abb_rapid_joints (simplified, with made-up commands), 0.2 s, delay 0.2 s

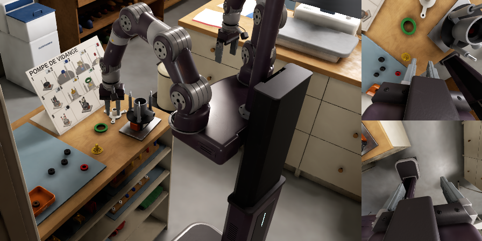R joints 28 -8 31 125 0 32 -29, 278 -306 310, 0 0 -100, 0 -100 0, 94. L joints -1 34 35 85 1 26 -44, 459 176 158, 0 -1 -100, -70 -72 1, 29. Torso joints 891. Base. Camera -577 998 1159, 50 -60 -62, -74 -67 6
T_ROB_R: MoveAbsJ [28.5,-7.8,30.9,124.5,0.2,32.5,-28.6], v10, fine, tool0;
T_ROB_R: g_MoveTo 94.0;
T_ROB_L: MoveAbsJ [-1.5,34.0,34.7,85.4,1.5,25.8,-44.1], v10, fine, tool0;
T_ROB_L: g_MoveTo 29.5;
Set_torso [890.8];
Set_base [0.0,0.0,0.0];

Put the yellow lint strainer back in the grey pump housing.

T_ROB_R: MoveAbsJ [28.5,-7.9,30.9,124.6,0.1,32.5,-28.5], v10, fine, tool0;
T_ROB_L: MoveAbsJ [8.2,45.9,36.0,77.5,0.5,20.4,-52.9], v300, fine, tool0;
